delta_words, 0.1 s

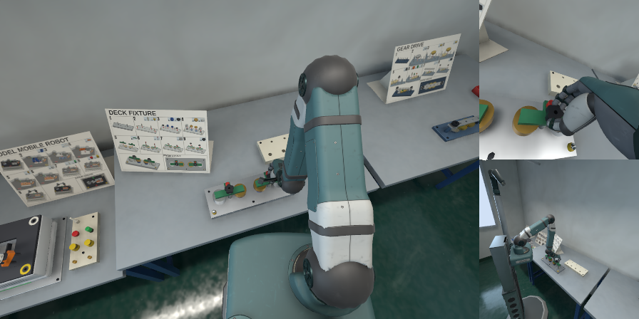R 132 836 438, -18 98 5, 19 -1 98, 25, tips 14 26 124, 25 66 125, 6 66 124. Base. Head 2 58. Camera 947, 0 85 53, 100 0 0

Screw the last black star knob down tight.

R near 1 tipaway 4 cw 13 tipleft 11 close 15t503527491i497487496m500489497 B500500500 E500499
